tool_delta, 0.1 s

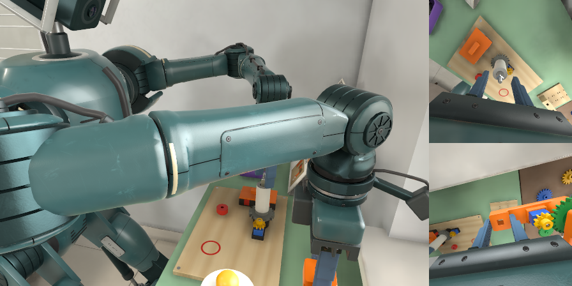R 138 320 296, 0 100 0, -25 0 -97, 39. L 116 380 627, 0 100 0, 25 0 -97, 50. Base. Camera 1253, 0 42 91, 100 0 0

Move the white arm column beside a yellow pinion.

R500500499499500500490 L501499512 B500500500
